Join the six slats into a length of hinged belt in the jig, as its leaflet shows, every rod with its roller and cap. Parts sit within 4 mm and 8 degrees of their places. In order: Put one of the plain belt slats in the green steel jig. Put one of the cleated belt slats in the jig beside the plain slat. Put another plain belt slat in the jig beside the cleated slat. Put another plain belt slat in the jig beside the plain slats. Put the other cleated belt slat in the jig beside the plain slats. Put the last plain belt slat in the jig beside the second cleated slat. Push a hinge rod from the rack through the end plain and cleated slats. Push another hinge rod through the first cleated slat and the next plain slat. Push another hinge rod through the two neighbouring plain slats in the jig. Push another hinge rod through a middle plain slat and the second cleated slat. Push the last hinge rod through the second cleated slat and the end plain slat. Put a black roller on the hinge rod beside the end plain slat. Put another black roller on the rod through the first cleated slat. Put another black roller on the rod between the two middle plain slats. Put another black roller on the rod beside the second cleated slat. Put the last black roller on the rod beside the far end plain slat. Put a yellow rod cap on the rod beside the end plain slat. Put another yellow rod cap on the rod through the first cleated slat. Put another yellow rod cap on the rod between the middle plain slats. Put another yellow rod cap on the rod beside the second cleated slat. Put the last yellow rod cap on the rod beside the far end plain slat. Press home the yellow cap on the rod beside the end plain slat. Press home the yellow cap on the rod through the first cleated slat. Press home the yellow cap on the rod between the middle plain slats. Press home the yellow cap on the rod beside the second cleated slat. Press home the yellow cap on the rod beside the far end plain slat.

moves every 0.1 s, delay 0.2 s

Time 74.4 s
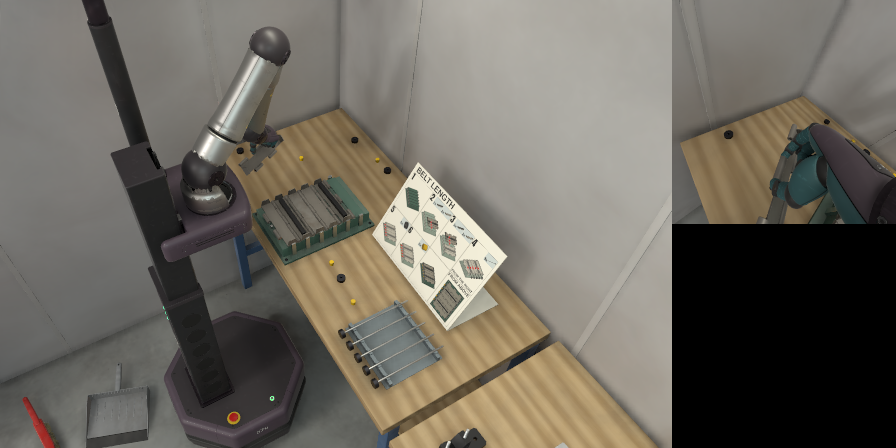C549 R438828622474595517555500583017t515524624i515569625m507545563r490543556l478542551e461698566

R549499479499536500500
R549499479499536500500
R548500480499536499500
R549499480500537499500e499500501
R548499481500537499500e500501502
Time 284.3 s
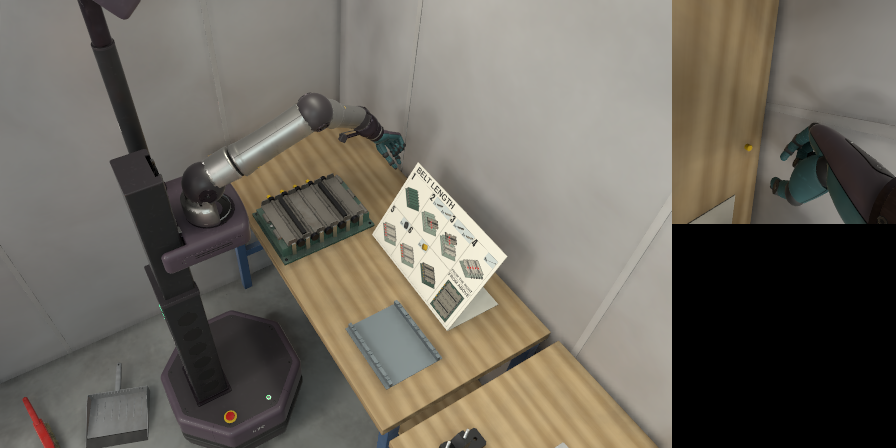C549 R556840615550573454542527587015t515526625i515568625m506543574r490540566l479539560e487737553

R509538497517505498500e516533489
R505530498512503498500
R502517499507502499500
R501509499
hold
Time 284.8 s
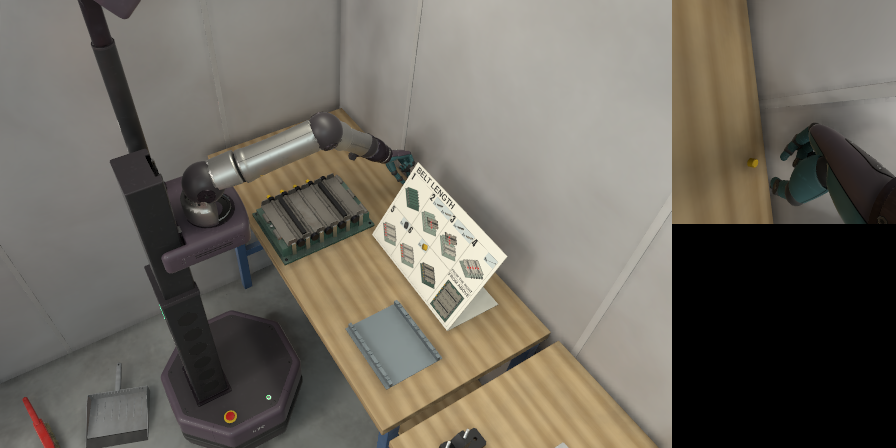C549 R563856615549582470550502587015t515526625i515568625m506543574r490540566l479539560e493750549

hold
hold
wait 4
R499504499
R499509499
R499517499
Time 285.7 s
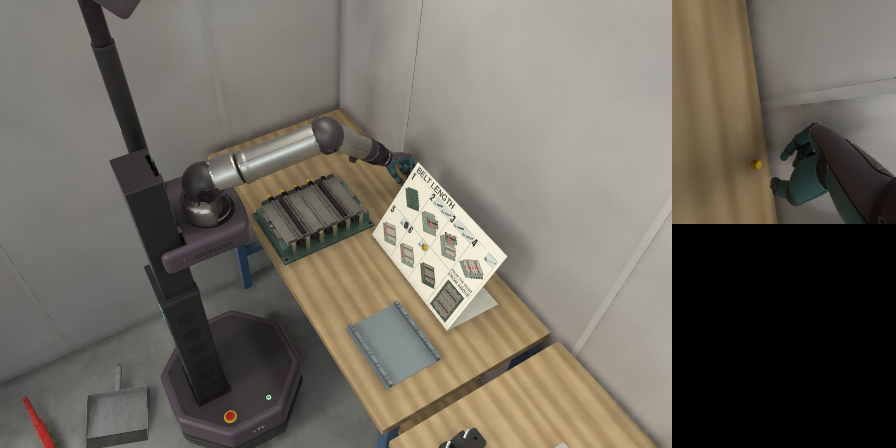C549 R563857615549582471550501586015t515526625i515568625m506543574r490540566l479539560e494752548

R500521499
R500522499
R500519499t500506500i500495500
R499514499
R499509499t500506500i500495500
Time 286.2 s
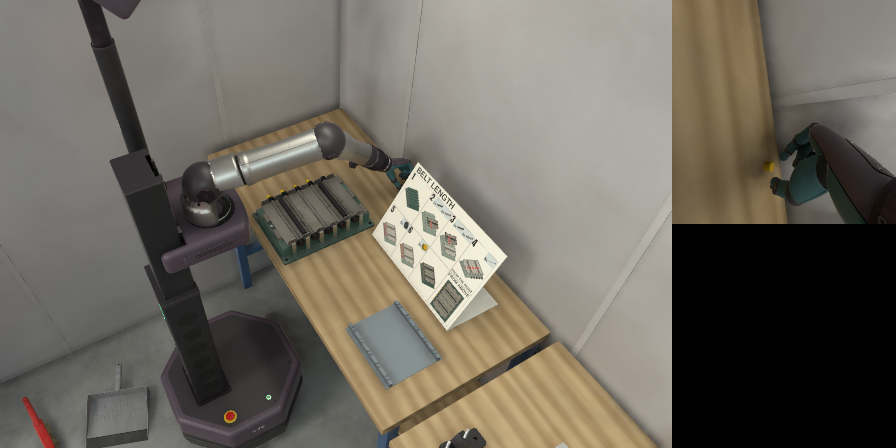C549 R564865615549582471550501586015t515526625i515568625m506543574r490540566l479539560e495758549

R499505499t500505500i500495500
Rt500504500i500495500
Rt501504499i501496499r500500499l500500499
Rt501504499i501497499m500500498r500500498l500500498
Rt501505499i501496499m500500497r500500497
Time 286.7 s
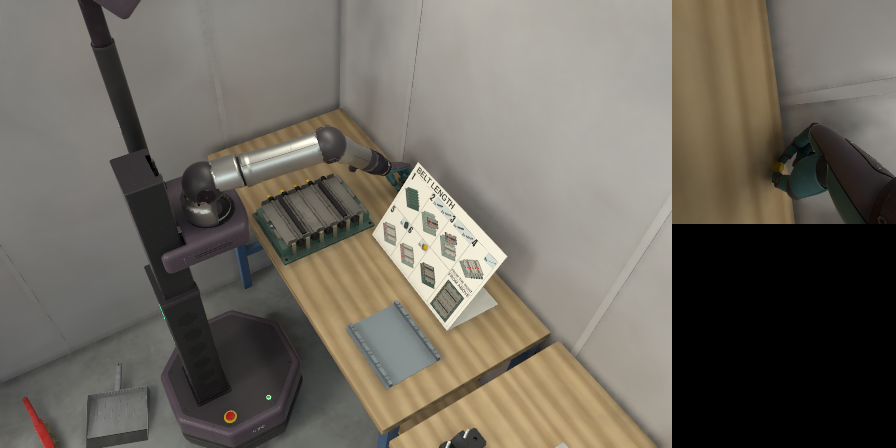C549 R563868615549582471550501586003t515534625i515561626m506543574r490540566l479539560e496761549

Rt500504499l500501498
R499495499m500500498l500501498
R500489499r500501499
R499475500497498499500
R497460501492496499500
R492446503485492500500
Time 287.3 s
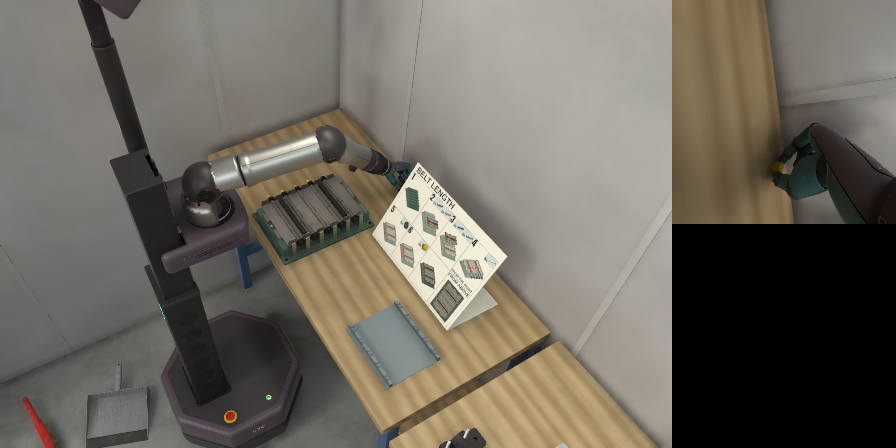C549 R563867615549582471550500586002t515534625i516561626m506544571r490541563l479540557e496760549

R487437503478489500500e475446520
R478439504473486500500e474451517
R466449504470485500500e476461515
R451466506469484501500e477470518
R437481507468485500500e477478523
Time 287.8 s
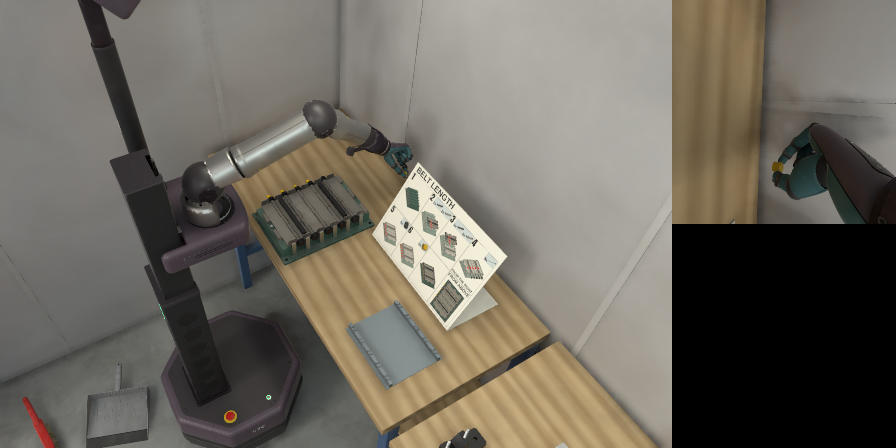C549 R561846615554574460540519589002t515534624i516561626m506544570r490541562l479540556e488742555

R428493507468485500500
R423500507468485500500
R422502507468485500500
R421503506468485500500
R420503506468485500500e473505538
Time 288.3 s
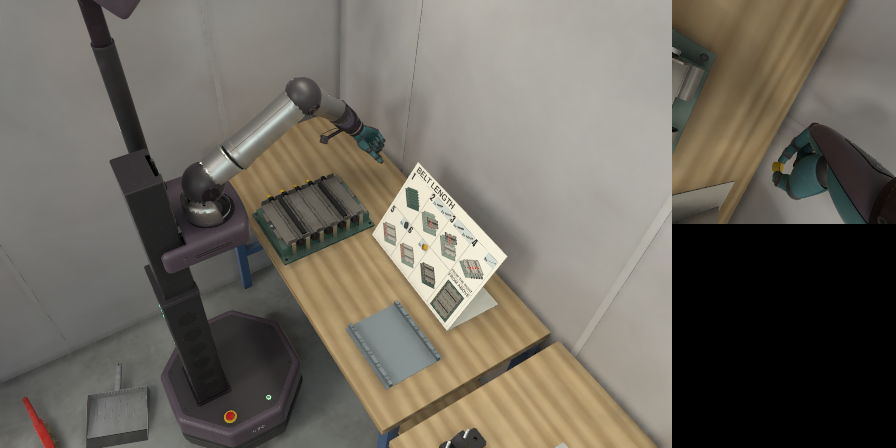C549 R537837618565552445521558579002t515534624i516561626m506544570r490541562l479540556e478731564

R420502505469485500500e473509538
R423506505469485500500e473515540
R429511504469485500500e472522542
R440522503470485500500e474532543
R455535501471486500500e478545542
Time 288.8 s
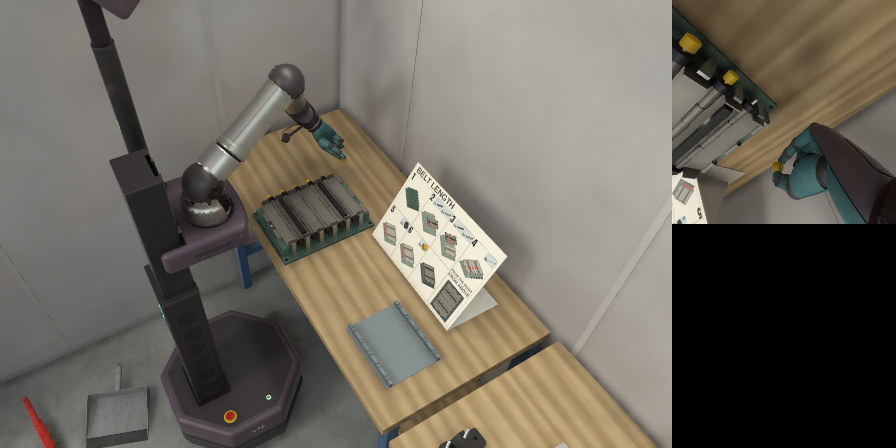C549 R505837621578527443506587549002t515534624i516561626m506544570r490541562l479540556e467732580

R470543500474488499500e482550537
R482545499478490499500
R489539498483492500500
R493529498488494500500
R495518498493496500500
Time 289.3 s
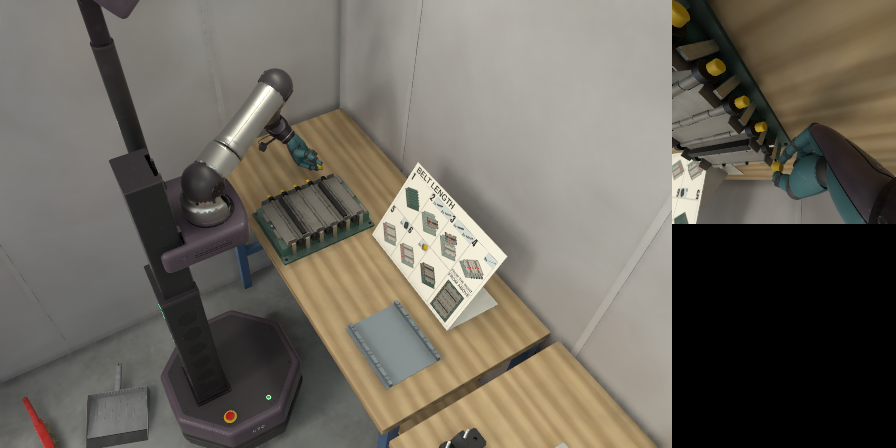C549 R487850623588505453501599511002t515534624i516561626m506544570r490541562l479540556e458749596

R497509499
hold
hold
hold
hold
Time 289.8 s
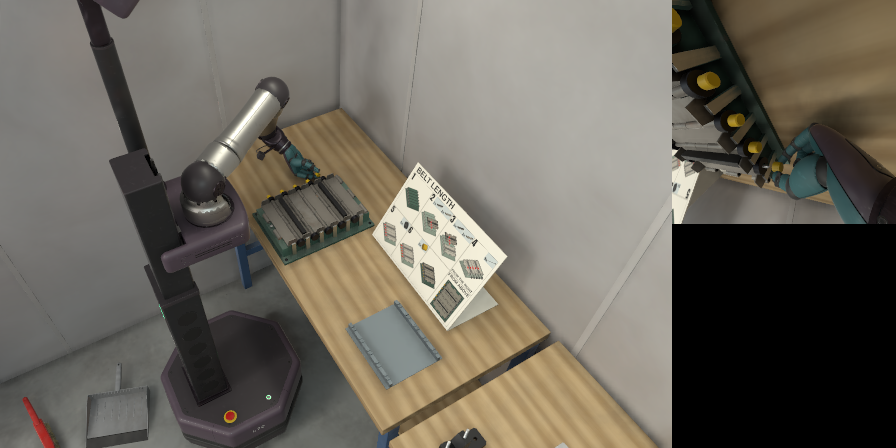C549 R485858623590500457500600500002t515534624i516561626m506544570r490541562l479540556e455758600

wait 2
R501499497
R503499495
R504499492
R505500491
R504500492
R503499494
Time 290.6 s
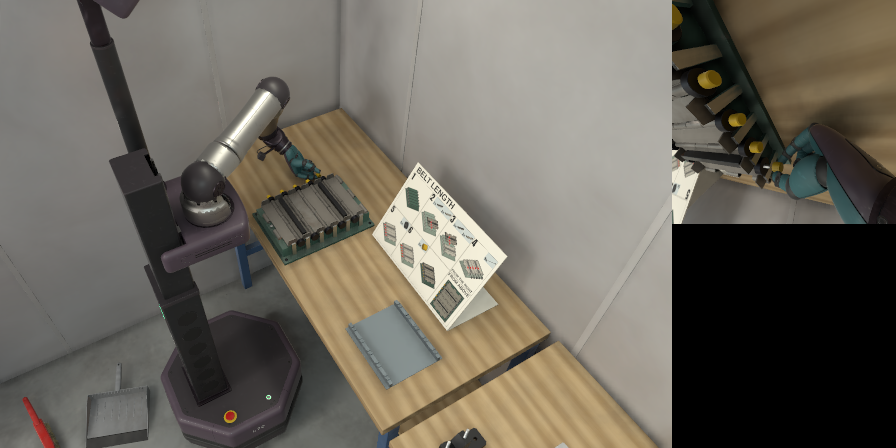C549 R486858622590500457500600500002t515534624i516561626m506544570r490541562l479540556e456757600

hold
R500498497t502504499i500496499m500500499
hold
R500499498
hold
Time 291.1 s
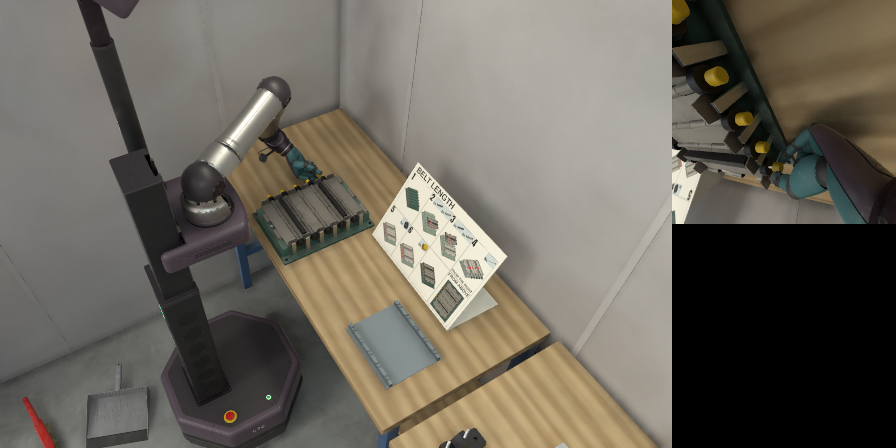C549 R487858620590500457500600500002t515534624i516560626m506544570r490541562l479540556e457756599

R501500498
R501500497
hold
Rt499504499
R500499497
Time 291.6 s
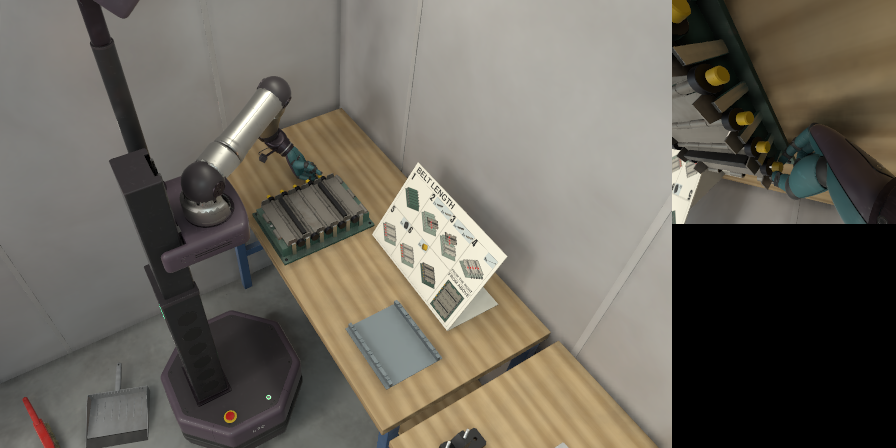C549 R487858620590500457500600500002t516534625i516560626m506544570r490541562l479540556e457756599

hold
hold
hold
R500499499
hold
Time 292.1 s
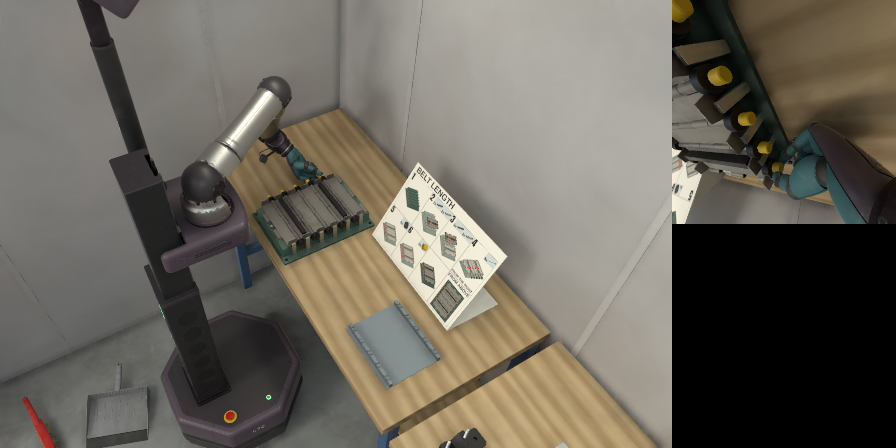C549 R487858619590500457500600500003t515534625i516560626m506544570r490541562l479540556e457756599

hold
R500499499500501500500t500502500i500498500
R500499499500502500500t499500500i500499500
Rt500498500i500502500
Rt500496500i499504500
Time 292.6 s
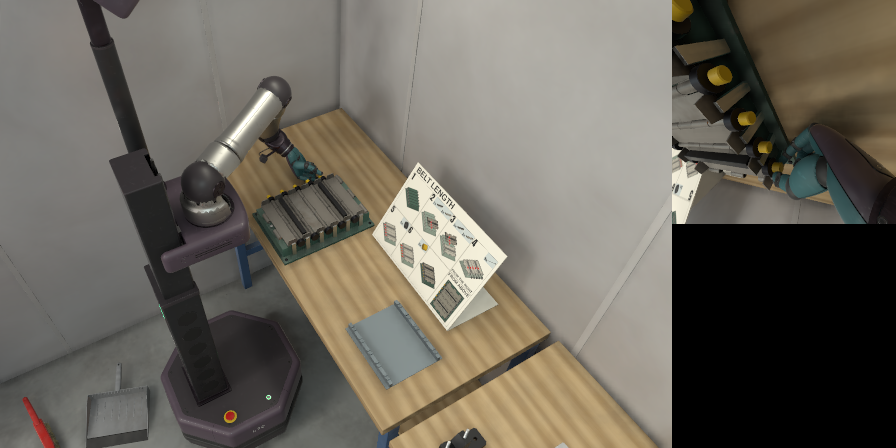C549 R487858619590500457500600500003t515534625i515560626m506544570r490541562l479540556e457756599

Rt500492499i499508499m500500501r500500501l500500501
Rm500500502r500500502l500500502
Rt500496500i500504500
Rm500500502r500500502
R497499502m500500502l500500501
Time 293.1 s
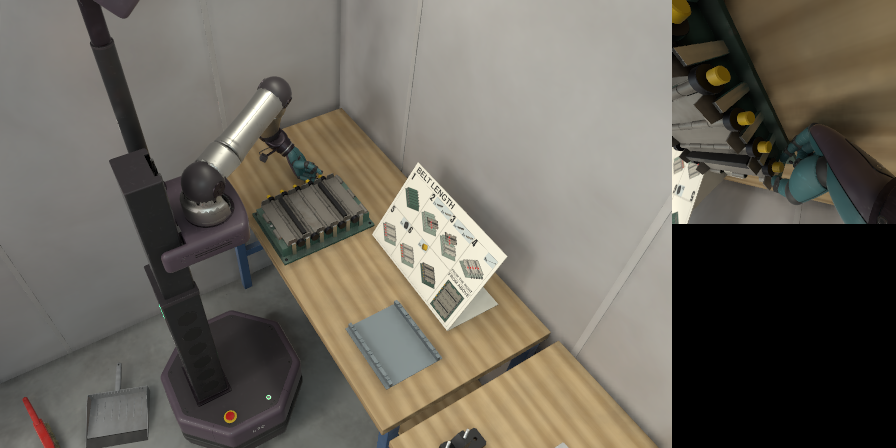C549 R488858619590500456500600500013t514527624i515567625m506544571r490541563l478540557e457756599

R494499509m500500502r500499501
R487494513503502502500t501505499i501495499l501499501e498500501
R480485511506505506500t502515496i502485496m500500499r500500499l501499499
R473475501512509513500t501507499i501493499m500500501r499500500l501499500
R468467486517513519500t501514496i501486496m500500498r500500498l500500498
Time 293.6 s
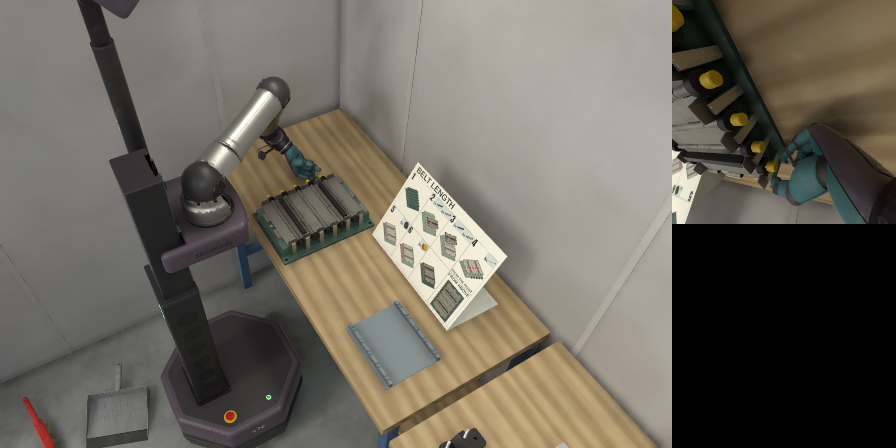C549 R485857623589501455499600502011t515528624i516566625m507544573r490540566l479539559e456757600

R463468474521516523500t500499501i500501501m500500501r500500501l500500501
R459475465523518525500t499493502i499506502e533447446
R456484460524519526500e532455442
R455490458523519526500e531462440
R456494458522519525500e526468441
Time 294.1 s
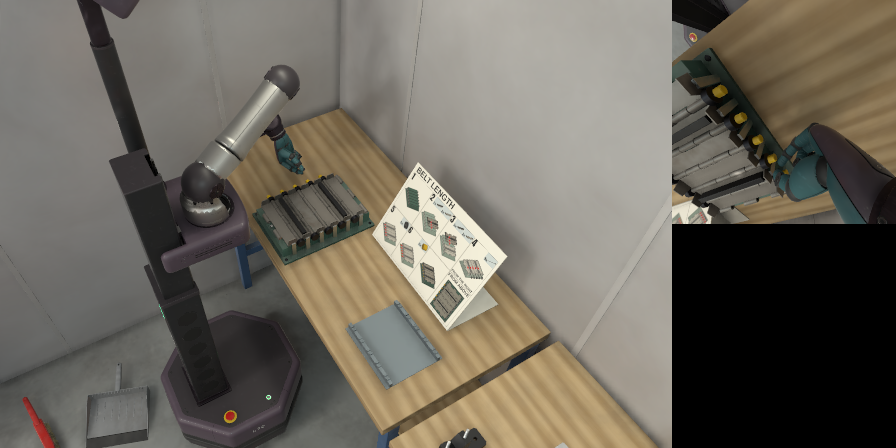C549 R470848615574538445474592530002t515534624i516560625m507544574r490540566l479539559e464739587

R458496460521518524500e523474442
R463499464519516521500e519480448
R468501469517514518500e515486455
R475502475513511515500e511491466
R481502482509508511500e508495476
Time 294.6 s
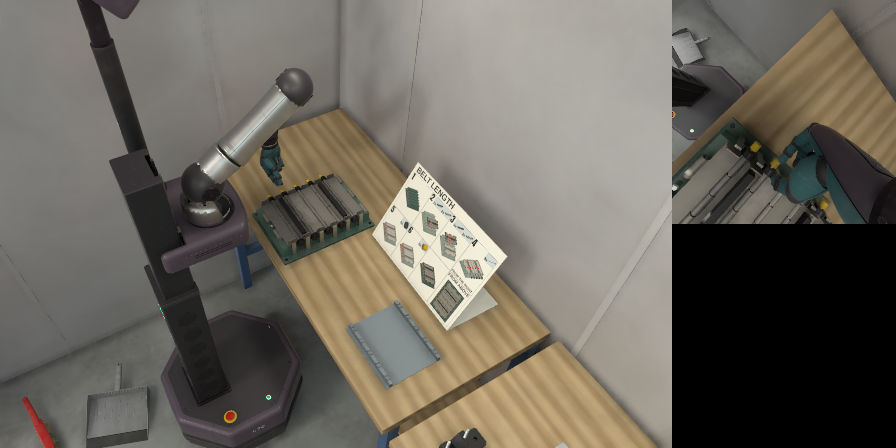C549 R452848600541575448459566563008t515530624i516563625m507544574r490540566l479539559e474725563

R489501488506505507500
R494501493
hold
hold
hold
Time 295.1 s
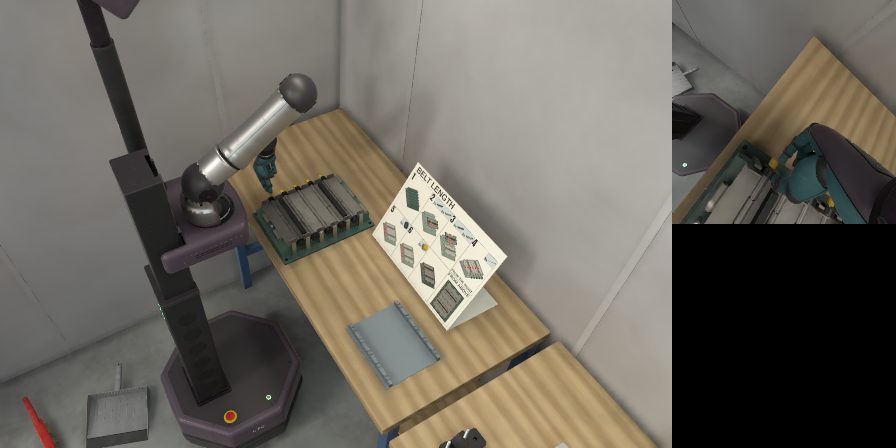C549 R445849594527585454458553573008t515530624i516563625m507544574r490540566l479539559e477722553

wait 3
R500503499
R499507498
R499511498
R499513498
R499512498
R500511498
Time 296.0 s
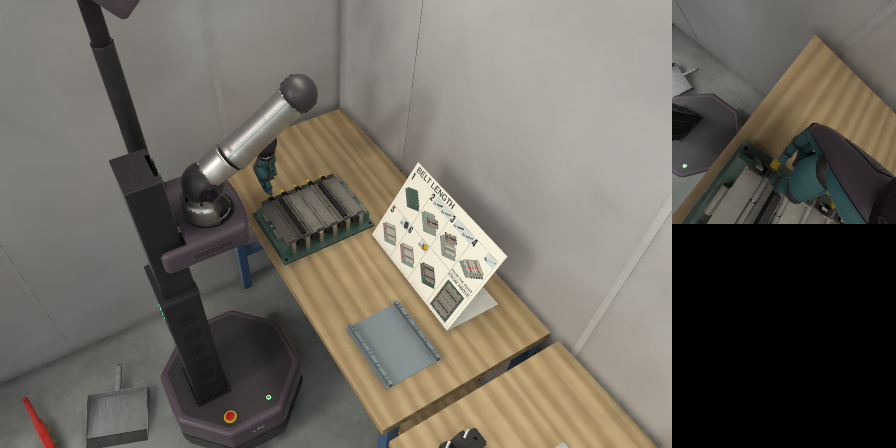C549 R445851594526585454458553573008t515530624i516563625m507544574r490540566l479539559e478723554

R500509498
R500507499
R500505498
R502505496t501503500
R503504494
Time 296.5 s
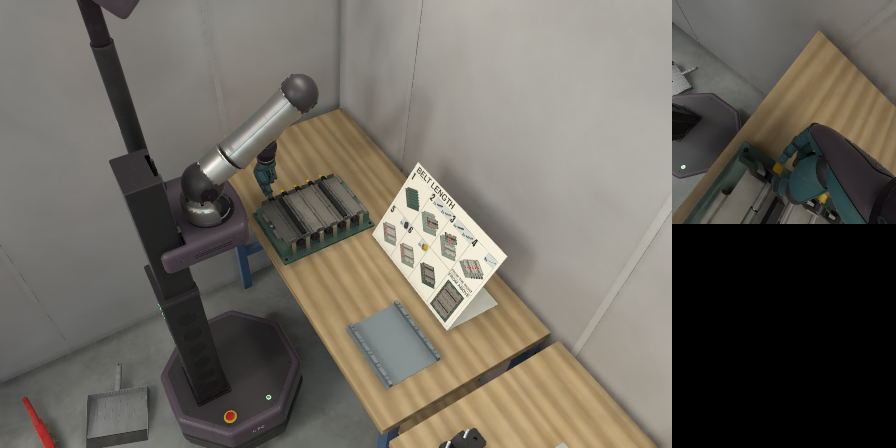C549 R445855594527585454458553573010t514527625i516563625m507544574r490540566l479539559e478726558

R504504492t501506499
R505504491
R505505491t502506499
R505505491t502506500
hold
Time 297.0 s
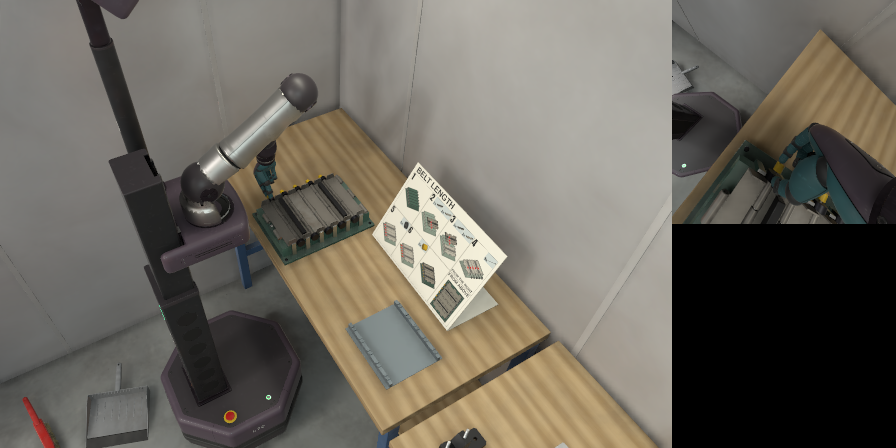C549 R445855593527584453458554573011t514527624i516563626m507544574r490540566l479539559e478725558

Rt503505500
hold
Ri500498499
hold
Rt503505500i499497499
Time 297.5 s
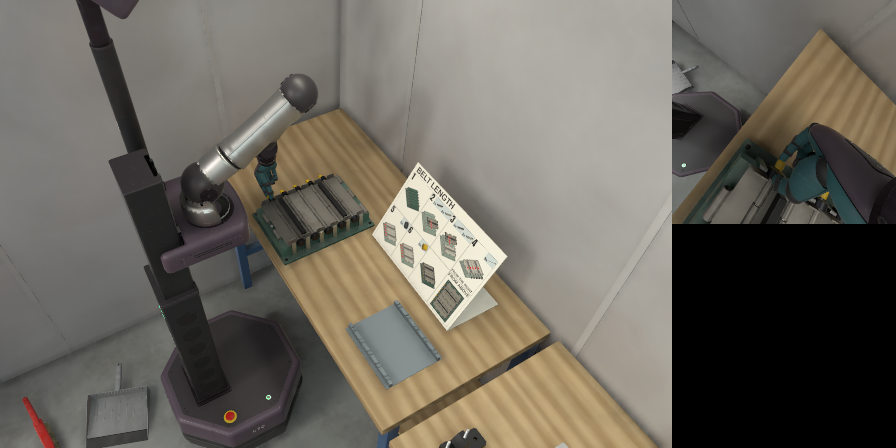C549 R446855593527585454458553573010t514530624i515566626m507544574r490540566l479539559e478725557

Ri500496499
hold
Rt504505499i500495499
hold
hold
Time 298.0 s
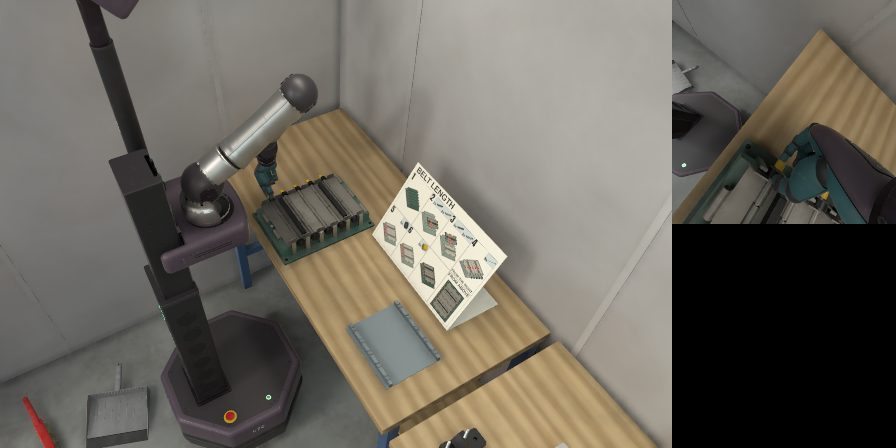C549 R446855592527584454458553573010t514530625i515566625m507544574r490540566l479539559e478725557

Ri500495500
R503505494t503505500
Ri500495499
hold
R502505495i500495499
R501504496
R500502498
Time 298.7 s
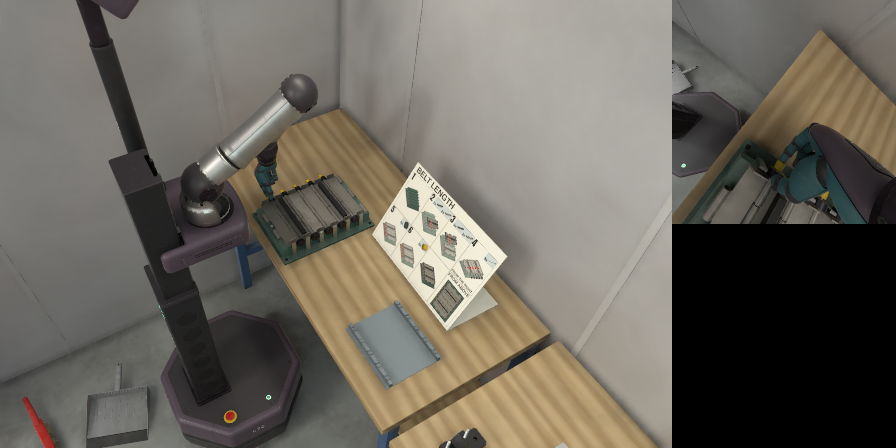C549 R446855593527585454458553573009t515529625i515565626m507544574r490540566l479539559e478725556

R499500500
R498493502
R498487503i501495498
R505483507t500505499e503496486
R514484511t498499499i500499499
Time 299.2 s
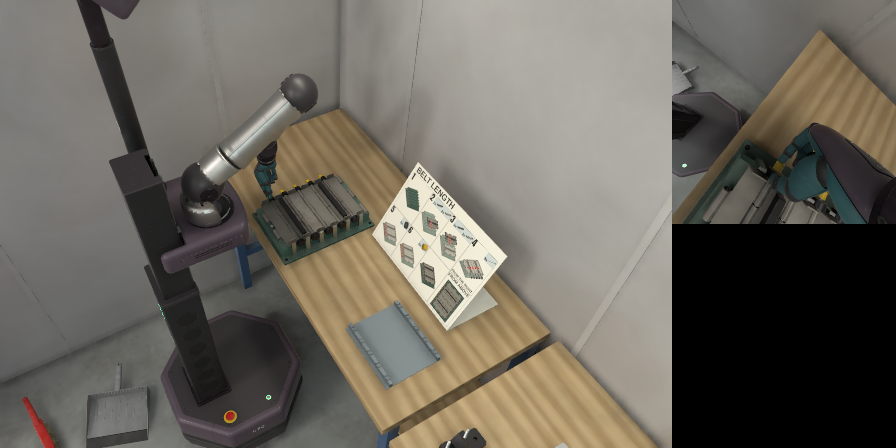C549 R445854593527584454458553573006t518531625i515562626m507544574r490540566l479539559e478725557

R524490515t497496500i499504501
R529497516
R524505512
R516511507i500502500
R507513502i500501500
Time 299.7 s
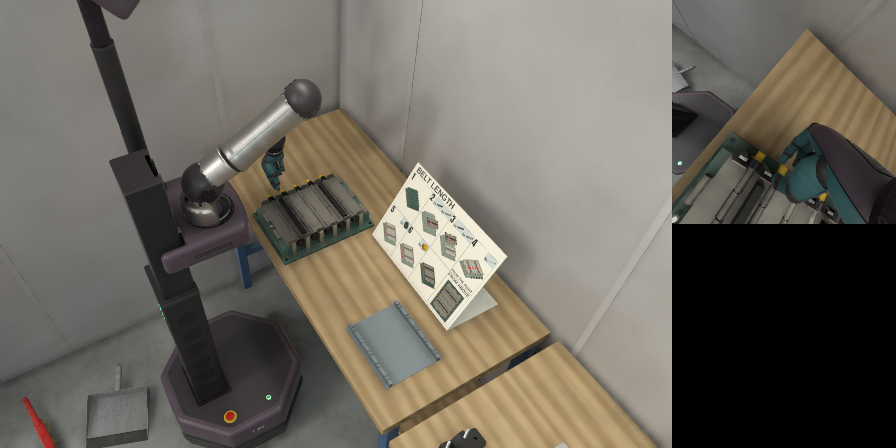C549 R453850599526585454458553573007t515531624i515562625m507544574r490540566l479539559e480725551

R502513499
R501511499
R500509499
R500506498
R500505497
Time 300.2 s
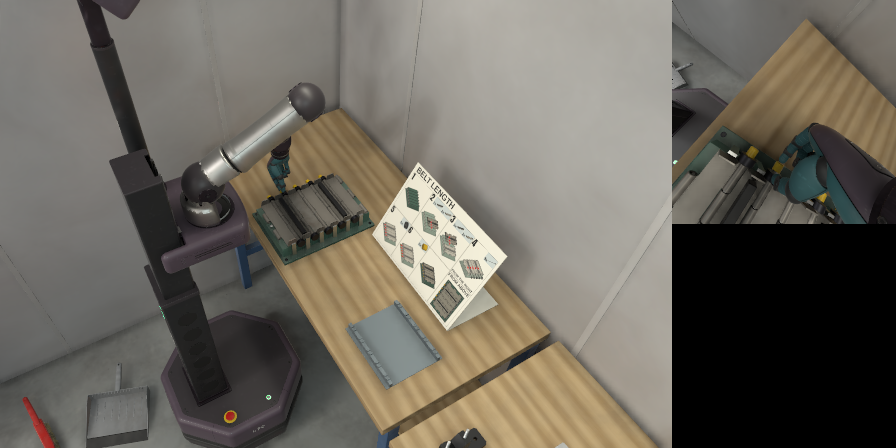C549 R456855600526585454458553573009t515529624i515563625m507544574r490540566l479539559e482729553

R502505495
R503505493t501503500
R504505491t501504500
R505505489t501505500
R505505490
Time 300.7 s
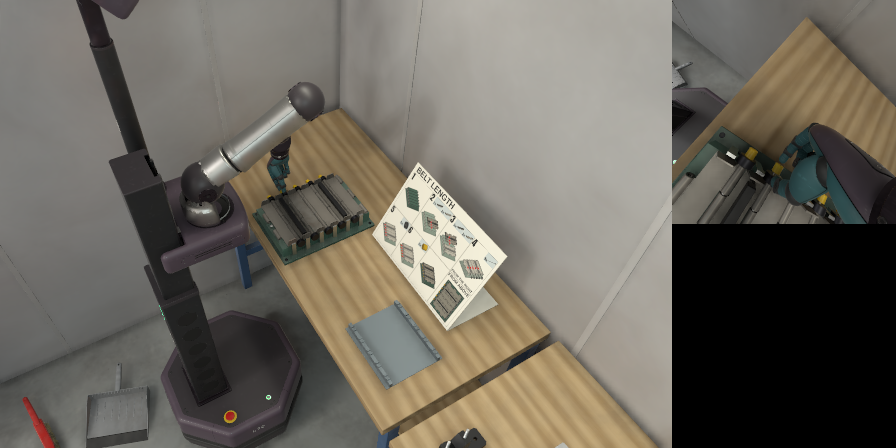C549 R456855600527584454458554573011t514527624i515563625m507544574r490540566l479539559e482730554

R504504491t502505499
Rt502505499i500499500
Rt502505500
R502505494i500498500
Ri500497500
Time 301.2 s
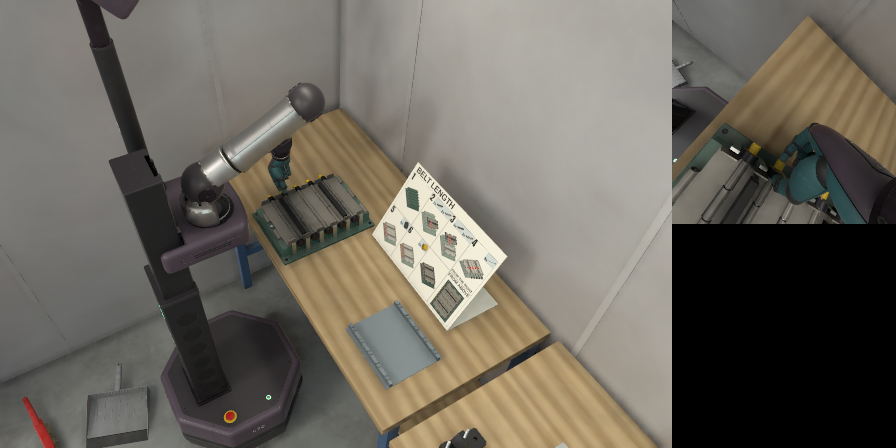C549 R457855599527585454458553573010t514530624i515566625m507544574r490540566l479539559e482729553

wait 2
Ri500496499
hold
Rt503504499i500496499
R502505494i500496499
R501505496
R500503497i501495499
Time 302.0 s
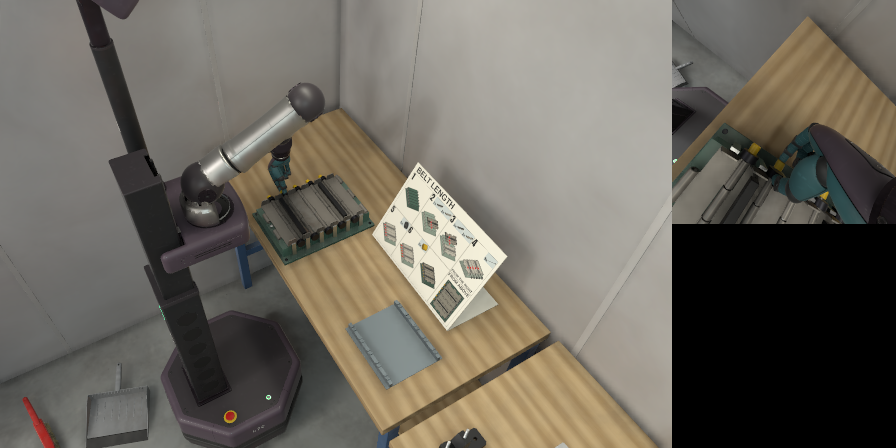C549 R457855599527585454458553573009t515530624i515565626m507544574r490540566l479539559e482729552

R499501500
R498496501t503505500e502501498
R497489503
R501484505
R509482509t500502500i500498500
R519487513t498497500i499501500
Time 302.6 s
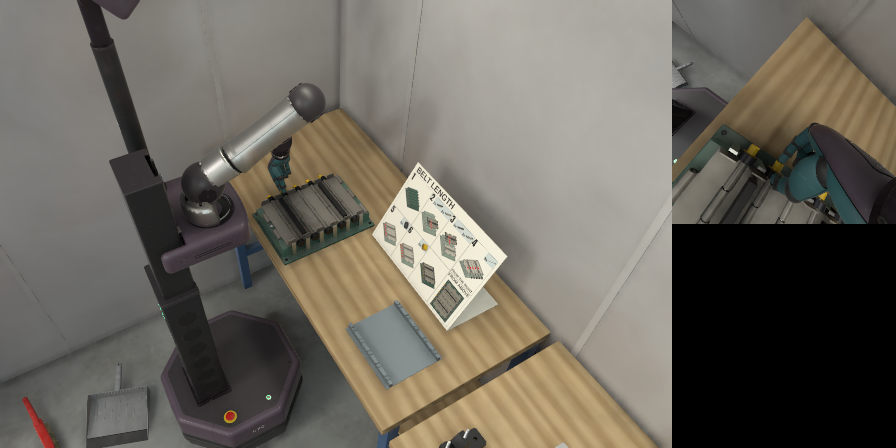C549 R456854600527585454458553573006t517531624i516562625m507544574r490540566l479539559e483729552

R528494516i499503501
R527502514t498497500
R520509509t499498500
R511513503i500501500
R504513500
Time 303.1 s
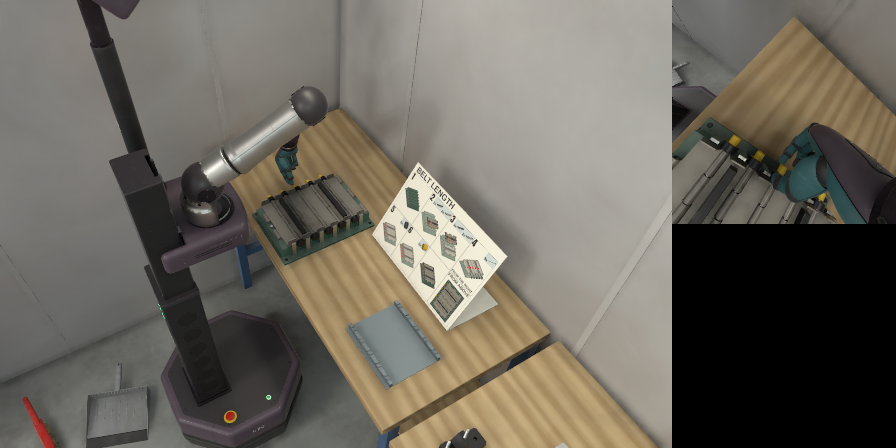C549 R464850605526585454458553574007t516531624i515563626m507544574r490540566l479539559e484730549

R501512499e505510503
R500509499
R500508498
hold
R501505496t500502500
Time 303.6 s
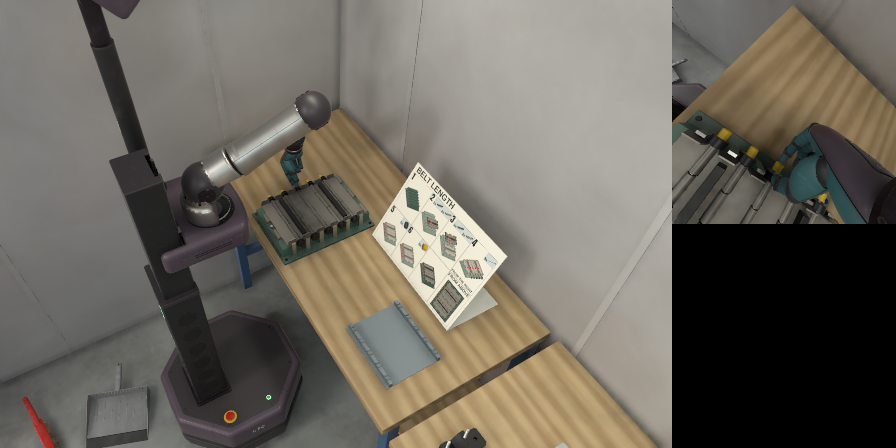C549 R466855606526585454458553573009t515529624i515563626m507544574r490540566l479539559e486734551

R503505494
R504504492t501504500
R505504490t501505500
R505505490t501505500
R504505491t501505499
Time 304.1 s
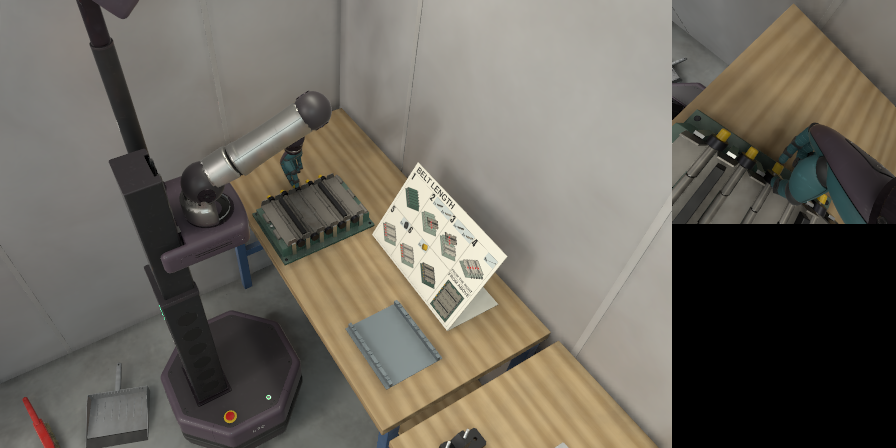C549 R466855606527584454458554573011t514527625i515563626m507544574r490540566l479539559e486735551

R503505492
Rt501504499
hold
Rt502503500i500498499
Ri500497499
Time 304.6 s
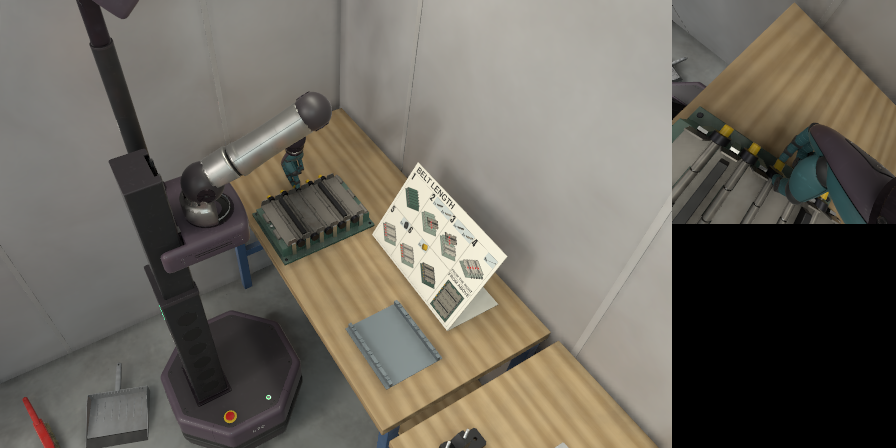C549 R467855605527585454458553573009t514530624i515565626m507544574r490540566l479539559e487734550

hold
Rt502503501i500497500
Ri500496500
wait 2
R502505495t502502500
R501504496i500496499
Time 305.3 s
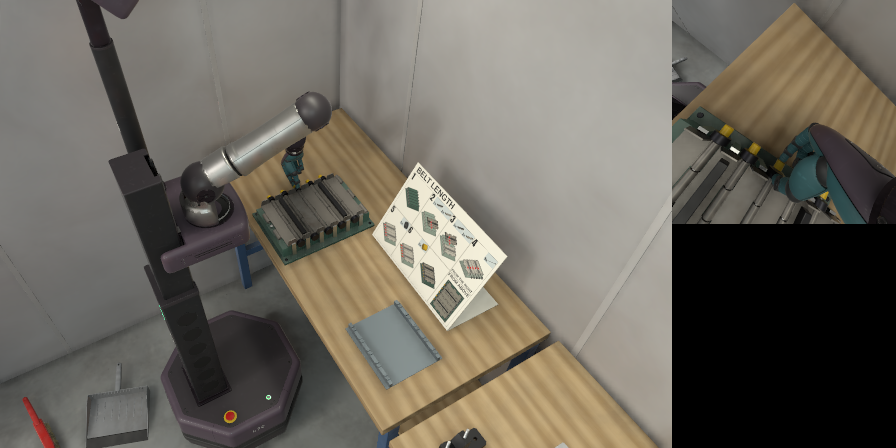C549 R467855605527585454458553573009t515530625i515565626m507544574r490540566l479539559e487734550

R499502498i501495499
R498499500
R497492502t502503499i500495498
R499486504t502503499i500496498
R506483508
R516484511t500499500i500501500
